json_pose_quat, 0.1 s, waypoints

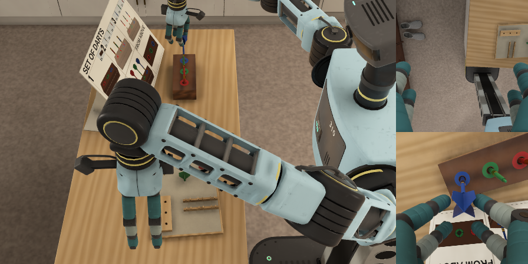R 465 -599 151, 2 -3 -100, 31 95 -2, 24, tips 18 -20 131, 19 20 131, -19 19 131, -19 -20 131. L 502 267 526, 0 0 -100, 0 -100 0, 112, tips 19 66 131, 19 -66 131, -19 -66 131, -19 66 131. Base. Camera 423 666 1194, -1 -63 -78, -100 3 -1
{"right": {"position": [0.465, -0.599, 0.151], "rotation": [0.011, 0.156, 0.988, -0.013], "gripper": 0.024, "thumb": [0.018, -0.020, 0.131], "index": [0.019, 0.020, 0.131], "middle": [-0.019, 0.019, 0.131], "ring": [-0.019, -0.020, 0.131]}, "left": {"position": [0.502, 0.267, 0.526], "rotation": [0.000, -1.000, 0.000, 0.001], "gripper": 0.112, "thumb": [0.019, 0.066, 0.131], "index": [0.019, -0.066, 0.131], "middle": [-0.019, -0.066, 0.131], "ring": [-0.019, 0.066, 0.131]}, "base": [0.000, 0.000, 0.000]}

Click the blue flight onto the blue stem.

{"right": {"position": [0.466, -0.599, 0.151], "rotation": [0.010, 0.156, 0.988, -0.010], "gripper": 0.013, "thumb": [0.018, -0.014, 0.131], "index": [0.019, 0.013, 0.131], "middle": [-0.019, 0.014, 0.131], "ring": [-0.019, -0.013, 0.131]}, "left": {"position": [0.502, 0.268, 0.526], "rotation": [0.000, -1.000, 0.000, 0.000]}, "base": [0.000, 0.000, 0.001]}
